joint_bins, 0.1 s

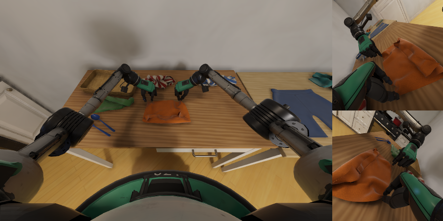R joints 56 20 -53 50 91 -71 -78, 555 -83 855, -1 8 -100, 0 100 8, 0, tips 14 36 125, 18 48 125, 6 45 63, -10 43 56, -22 42 51. L joints 50 17 -37 53 77 -78 -78, 551 91 858, 0 -8 -100, 0 100 -8, 21, tips 22 -10 127, 19 -49 125, 6 -44 74, -10 -40 66, -21 -39 59. Torso joints 330. Base. Head 0 52. Camera 95 0 1376, 58 0 -82, 0 -100 0

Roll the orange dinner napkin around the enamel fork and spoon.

128 128 128 128 128 128 128 0 128 128 128 128 128 128 128 128 128 128 128 128 128 128 128 128 128 128 128 128 128 128 93 127 130 128 128 128 128 128 128 128 128 128 128 128 128 128 128 128 128 128 128 128
